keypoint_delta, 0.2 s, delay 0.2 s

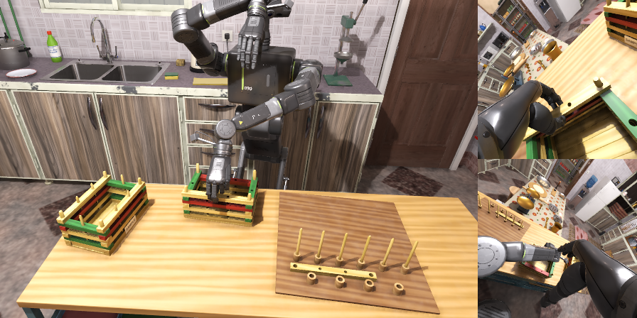R 62 304 1100, 0 100 0, -26 0 -97, 96, tips 15 -12 123, 21 106 124, 4 106 125, -13 107 122, -28 104 102. L -68 692 852, 2 100 -1, 18 1 98, 18, tips 15 -30 124, 24 -62 125, 6 -62 125, -10 -42 56, -22 -42 51. Base. Camera 806, 1 54 84, 100 -2 0

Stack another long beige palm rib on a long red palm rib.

R500500500t500500500 L500501500501500504500499494t500503500i500497500m500497500r500500500l500500500 B500500500
